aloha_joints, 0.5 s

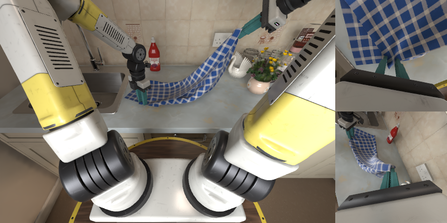R joints 26 -3 -5 104 39 61 -136, 548 -291 1240, 58 41 -70, 81 -17 56, 2. L joints 27 27 39 122 -38 44 -5, 501 136 925, 0 0 -100, -68 -73 0, 28. Head 0 45. Camera -55 0 1404, 70 0 -71, 0 -100 0
[0.478, 0.474, 0.675, 2.130, -0.670, 0.768, -0.083, 0.25, 0.446, -0.055, -0.087, 1.820, 0.675, 1.059, -2.369, 0.02, 0.002, 0.786]

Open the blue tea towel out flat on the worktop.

[0.477, 0.477, 0.675, 2.127, -0.670, 0.771, -0.089, 0.20, 0.446, -0.055, -0.087, 1.819, 0.675, 1.060, -2.370, 0.00, 0.002, 0.785]
